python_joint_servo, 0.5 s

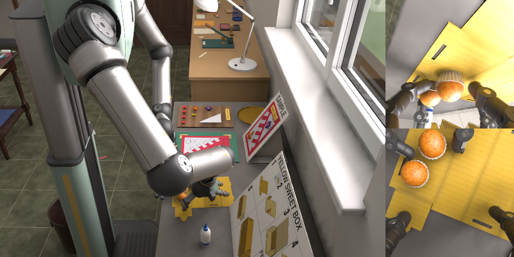R joints 38 39 -85 92 -54 -22 99, 335 -123 30, -14 26 -96, 88 48 0, 100, tips 0 -60 145, 23 103 129, 0 58 146, -23 103 129. L joints 23 30 -100 98 7 -38 -52, 277 -49 22, 29 -49 -82, 86 51 0, 47, tips 0 33 145, 23 -100 132, 0 -31 146, -23 -96 135. Torso joints 880. Base. Camera 294 -985 963, 2 81 -58, 100 -3 -1
right.servo_j([0.667, 0.676, -1.476, 1.603, -0.949, -0.388, 1.732])
right.gripper.move(0.100)
right.move_thumb(0.000, -0.060, 0.145)
right.move_index(0.023, 0.103, 0.129)
right.move_middle(0.000, 0.058, 0.146)
right.move_ring(-0.023, 0.103, 0.129)
left.servo_j([0.409, 0.524, -1.749, 1.708, 0.128, -0.665, -0.904])
left.gripper.move(0.047)
left.move_thumb(0.000, 0.033, 0.145)
left.move_index(0.023, -0.100, 0.132)
left.move_middle(0.000, -0.031, 0.146)
left.move_ring(-0.023, -0.096, 0.135)
torso.move(0.880)
base.move(0.000, 0.000, 0.000)

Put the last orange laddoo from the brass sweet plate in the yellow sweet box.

left.servo_j([0.445, 0.569, -1.731, 1.842, 0.024, -0.795, -0.832])
left.gripper.move(0.048)
left.move_thumb(0.000, 0.035, 0.145)
left.move_index(0.023, -0.102, 0.130)
left.move_ring(-0.023, -0.102, 0.129)
